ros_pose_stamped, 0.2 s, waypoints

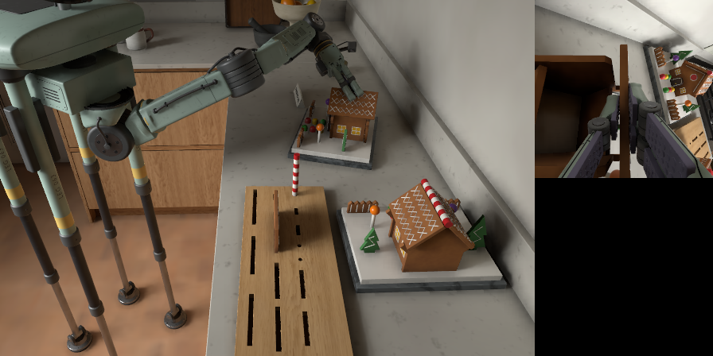R 679 479 162, 77 -33 -54, 21 -68 70, 8. Base. Camera 1064 -609 682, -43 69 -59, 85 53 0
pose: {position: {x: 0.6793, y: 0.4785, z: 0.1615}, orientation: {x: 0.840, y: 0.257, z: 0.365, w: 0.308}}
gripper: {position: 0.0079}
base: {forward: 0.0000, left: 0.0000, turn_left: 0.000}

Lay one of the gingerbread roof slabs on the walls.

pose: {position: {x: 0.6774, y: 0.4823, z: 0.1570}, orientation: {x: 0.840, y: 0.257, z: 0.365, w: 0.308}}
base: {forward: 0.0000, left: -0.0001, turn_left: 0.000}
